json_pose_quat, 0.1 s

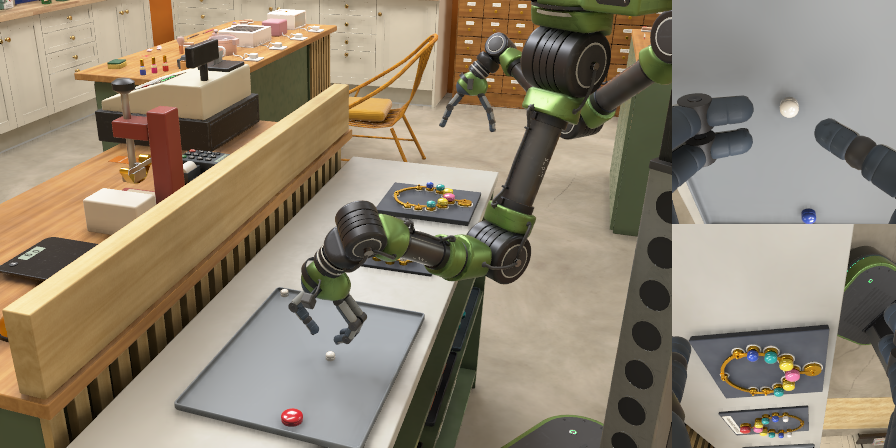R 700 -230 992, -14 22 -97, -84 -54 0, 126, tips 0 -75 146, 12 74 147, -12 74 147. L 180 697 884, -3 -2 -100, 91 41 -3, 37, tips 0 28 130, 12 -26 131, -12 -27 130. Base. Camera -712 1380 1608, 72 -57 -41, -62 -79 0
{"right": {"position": [0.700, -0.230, 0.992], "rotation": [0.061, -0.871, 0.474, 0.115], "gripper": 0.126, "thumb": [0.000, -0.075, 0.146], "index": [0.012, 0.074, 0.147], "middle": [-0.012, 0.074, 0.147]}, "left": {"position": [0.180, 0.697, 0.884], "rotation": [0.005, -0.542, -0.840, 0.016], "gripper": 0.037, "thumb": [0.000, 0.028, 0.130], "index": [0.012, -0.026, 0.131], "middle": [-0.012, -0.027, 0.130]}, "base": [0.000, 0.000, 0.000]}

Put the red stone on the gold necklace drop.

{"right": {"rotation": [0.062, -0.871, 0.474, 0.116]}, "left": {"position": [0.144, 0.754, 0.877], "rotation": [0.006, -0.507, -0.862, 0.012], "index": [0.012, -0.027, 0.131]}}
